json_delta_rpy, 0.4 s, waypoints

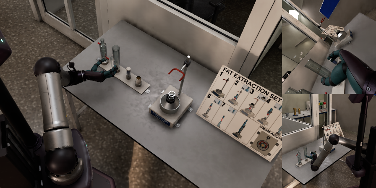R 360 525 120, 82 57 0, 57 -82 0, 66, tips 15 6 124, 24 87 125, 6 87 125, -10 40 66, -21 39 60. Camera 186 -461 1313, 20 53 -83, 95 -30 3

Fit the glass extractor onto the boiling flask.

{"arm": {"position": {"x": 12.4, "y": 10.0, "z": -2.6}, "rotation": {"roll": -1.8, "pitch": 2.2, "yaw": 0.2}, "grip": 0.67, "thumb": {"thumb_x": 0.0, "thumb_y": 2.2, "thumb_z": 0.0}, "index": {"index_x": 0.0, "index_y": -0.2, "index_z": 0.0}, "middle": {"middle_x": 0.0, "middle_y": -0.2, "middle_z": 0.0}, "ring": {"ring_x": 0.0, "ring_y": 0.1, "ring_z": -0.5}, "little": {"little_x": -0.2, "little_y": 0.5, "little_z": -0.4}}}
